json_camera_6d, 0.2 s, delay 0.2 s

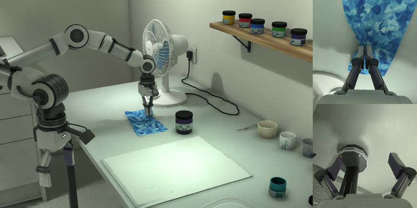R -241 175 1098, 1 93 37, -33 35 -87, 96. L -36 34 1967, 2 93 37, -94 14 -30, 1. Camera 806, -2 -93 -37
{"right": {"position": [-0.241, 0.175, 1.098], "rotation": [0.942, 0.113, -0.315, -0.335, 0.351, -0.875], "gripper": 0.096}, "left": {"position": [-0.036, 0.034, 1.967], "rotation": [0.331, 0.347, -0.878, -0.944, 0.140, -0.300], "gripper": 0.001}}

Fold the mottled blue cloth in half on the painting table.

{"right": {"position": [-0.241, 0.174, 1.097], "rotation": [0.942, 0.113, -0.315, -0.335, 0.352, -0.874], "gripper": 0.096}, "left": {"position": [-0.048, -0.001, 1.948], "rotation": [0.331, 0.347, -0.878, -0.943, 0.140, -0.301], "gripper": 0.000}}
